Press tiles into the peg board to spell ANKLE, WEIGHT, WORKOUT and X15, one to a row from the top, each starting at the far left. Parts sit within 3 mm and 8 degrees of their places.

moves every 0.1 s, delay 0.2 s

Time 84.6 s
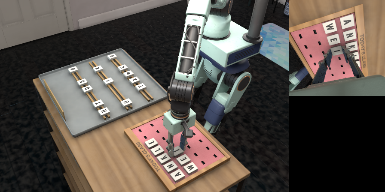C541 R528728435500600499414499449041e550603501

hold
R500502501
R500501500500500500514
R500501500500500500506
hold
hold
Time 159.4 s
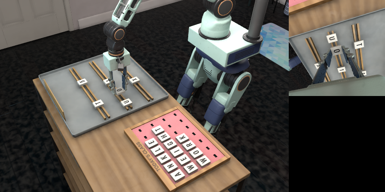C541 R473718512499600499414499449041e522585549

R542501465
R541501466
R540501465
R540500463
R541500461
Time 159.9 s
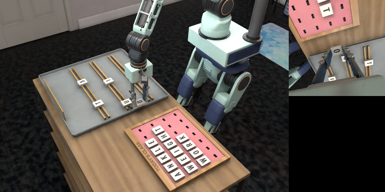C541 R496718493499600499414499449041e532582538

R541500460
R541500463
R540500465
R536503469
R530506474
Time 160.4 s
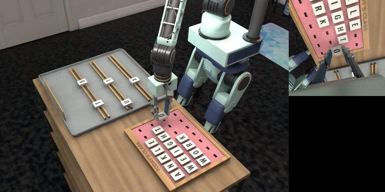C541 R518718472500600499414499449041e542582526

R520508483
R511508491
R505506496
hold
hold
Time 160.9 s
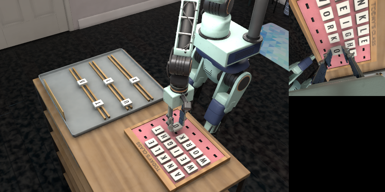C541 R530722461500600499414500449041e547586517

R500500500
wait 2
R500505501
R499510502
R499511501
R500510501
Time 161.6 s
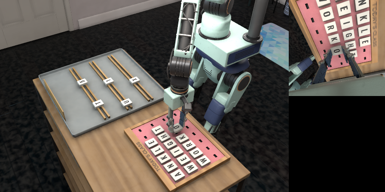C541 R530723461500600499414499449041e547586517

R500508500
R500508501
hold
hold
hold
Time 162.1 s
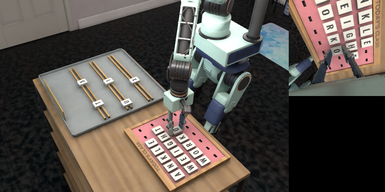C541 R530727461500600499414499449041e546589515

hold
R501501501
R501501501500500500515
R501501500500500500506
R501501500
hold
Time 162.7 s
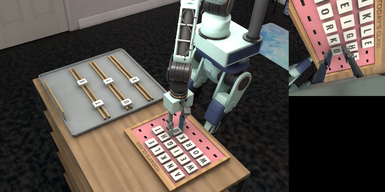C541 R530728461500600499414499449043e546589514

R500499500
R499492500
R497485501500500500511
R488480510
R477480519
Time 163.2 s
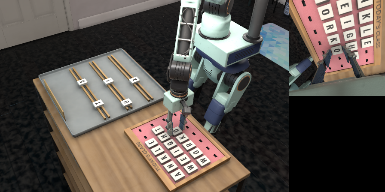C541 R530726461500600499414499449047e546589515

R467487528
R461495533
R458499535
R458501536e483499518
R457500536
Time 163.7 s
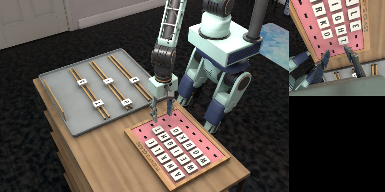C541 R514719475500600498414499449058e541583526

R458499535
R457500537
R459502536
R464504531
R470506526
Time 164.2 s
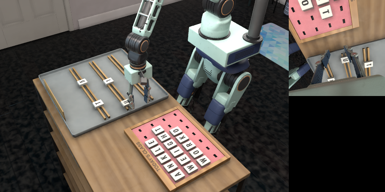C541 R491719495500600498414499449058e531583537

R480508516
R488508509
R494506504
hold
R500501500
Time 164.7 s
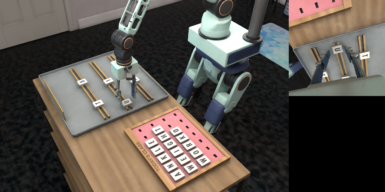C541 R479723505500600499414500449058e523586544

hold
hold
hold
R500508501
R500515501
R500513501
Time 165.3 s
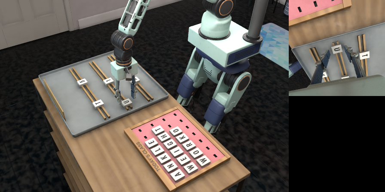C541 R479723505500600499414499449058e523587543

R499506500
R500503500
hold
R500500500
R500499500500500500472
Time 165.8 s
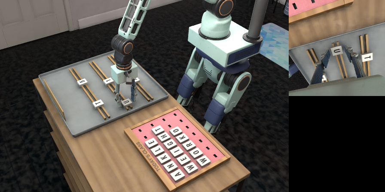C541 R479728506500600499414499449058e521590542

hold
R500500500
hold
hold
hold
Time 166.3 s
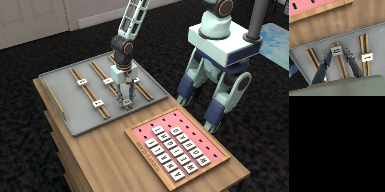C541 R479728505500600499414499449042e521590542

R500499500
R500493500
R501485499
R508478494
R517476488
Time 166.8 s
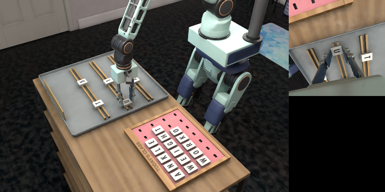C541 R479727505500600499414499449041e521589542

R528483480
R537491472
R539498470
R540500470
R539501472
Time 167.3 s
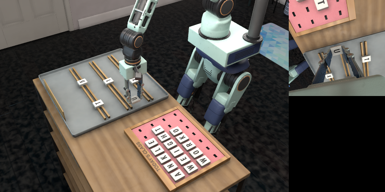C541 R490718497500600499414499449041e530582540

R539502472
R538502471
R537502471
R534504474
R528506479
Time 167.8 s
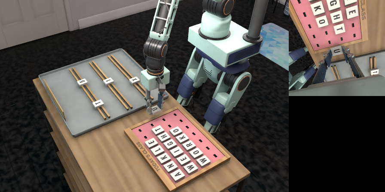C541 R511718481500600499414499449041e540581530

R518508486
R509508491
R503505496
hold
hold
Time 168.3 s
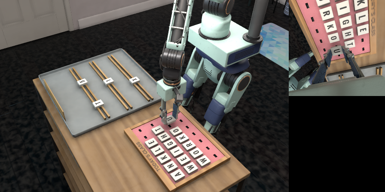C541 R524722471500600499414499449041e545583523

R500500500
hold
hold
R501505500
R501510499
R501511499
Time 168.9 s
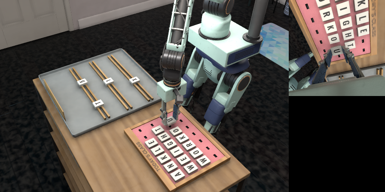C541 R524722470500600499414499449041e544583522

R500510500
R500509501
R501508501
R501509501
hold
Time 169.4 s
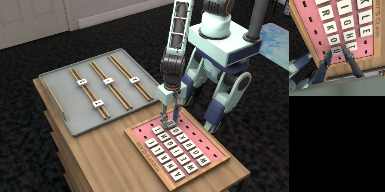C541 R524726470500600498414499449041e543586520

hold
hold
R501501500
R500501500500500500515
R500501500500500500506
hold
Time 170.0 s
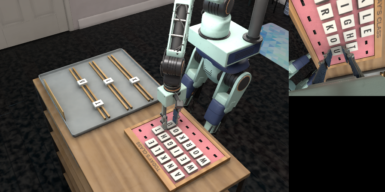C541 R524728470500600499414499449041e543587519

hold
R500499500
R500493500
R497486501500500500511
R487481506
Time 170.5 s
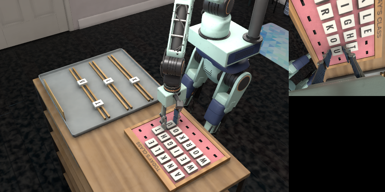C541 R524728470500600499414499449047e543587519

R476481511
R464488515
R457495519
R454498520e481504512
R453499521
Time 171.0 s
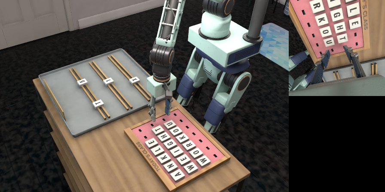C541 R512720476499600499414499449058e540583526

R453500520
R451501522
R452501521
R452500520
R454501519
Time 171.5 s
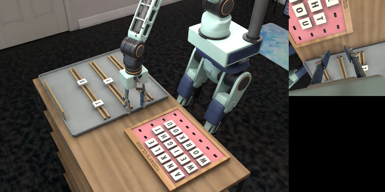C541 R486720488500600499414499449058e529586534

R453501520
R453501521
R454501520
R460504518
R466506515
